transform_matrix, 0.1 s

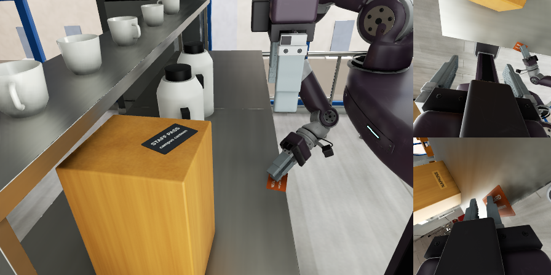R 280 -139 24, 65 54 -53, -41 -35 -84, 21. L 322 134 393, 0 0 -100, 0 -100 0, 94. Camera 376 530 546, 12 -85 -52, -99 -12 -4
right matrix: 0.646 -0.408 0.646 0.280 -0.764 -0.346 0.545 -0.139 0.001 -0.845 -0.535 0.024; gripper: 0.021
left matrix: 1.000 -0.001 -0.001 0.322 -0.001 -1.000 0.001 0.134 -0.001 -0.001 -1.000 0.393; gripper: 0.094

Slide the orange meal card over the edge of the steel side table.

right matrix: 0.646 -0.417 0.639 0.276 -0.763 -0.350 0.543 -0.139 -0.003 -0.839 -0.545 0.022; gripper: 0.022
left matrix: 1.000 -0.001 -0.001 0.322 -0.001 -1.000 0.000 0.134 -0.001 0.000 -1.000 0.393
